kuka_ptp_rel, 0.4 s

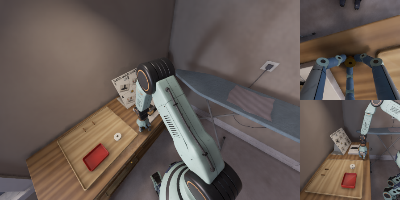R joints -9 44 115 -4 14 -57, 407 70 14, 0 0 -100, 33 94 0, 24, tips 0 -19 146, 17 10 146, -18 10 146. Torso joints 282. Base. Camera 43 177 790, 60 -27 -75, -42 -91 0

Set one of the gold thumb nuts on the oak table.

PTP_REL {A1 -0.07, A2 -0.07, A3 0.21, A4 -0.08, A5 -0.17, A6 0.66}
GRIP(22.2)
SET_thumb({thumb_x -1.0, thumb_y -7.0, thumb_z 2.2})
SET_index({index_x 12.0, index_y 6.0, index_z 5.0})
SET_middle({middle_x -9.9, middle_y 3.0, middle_z 3.2})
